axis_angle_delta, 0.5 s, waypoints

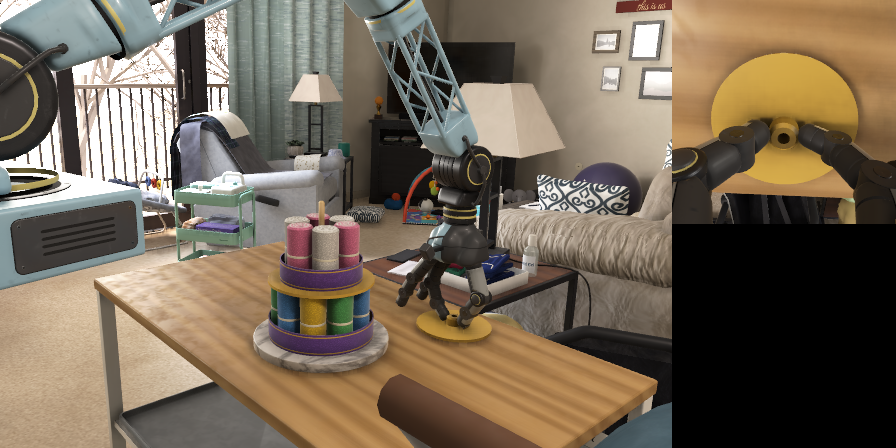R 756 -222 33, 0 0 -100, 18 98 0, 24, tips 0 -25 176, 30 106 170, 0 22 178, -30 107 170. Camera -226 -736 473, 75 61 -24, 64 -77 1

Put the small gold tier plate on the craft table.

position: 0.0 -0.1 -0.7; gripper: 0.8; thumb: 0.0 0.3 -0.1; index: 0.0 0.1 -0.1; middle: 0.0 -0.5 -0.1; ring: 0.0 0.1 -0.1
